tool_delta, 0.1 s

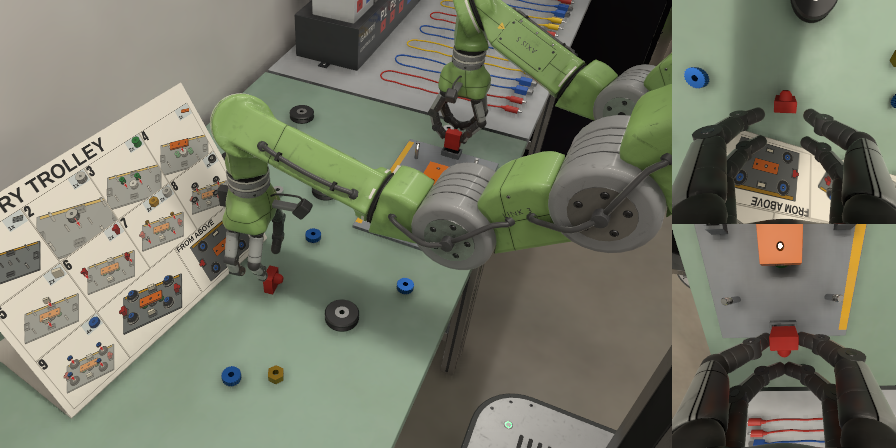R 245 728 1027, 0 100 0, -90 1 44, 24, tips 18 -20 146, 18 21 146, -18 6 141, -18 -6 142. L -120 721 672, 0 100 0, -28 0 -96, 42, tips 18 29 147, 18 -29 147, -18 -29 147, -18 29 146. Base. Camera 785, 0 69 72, 100 0 0

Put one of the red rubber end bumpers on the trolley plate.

R499500505500500500485t500517493i500475489m500492496r500508496 L500500500500500500499t500500500i500500500m500500500r500500500 B500500500
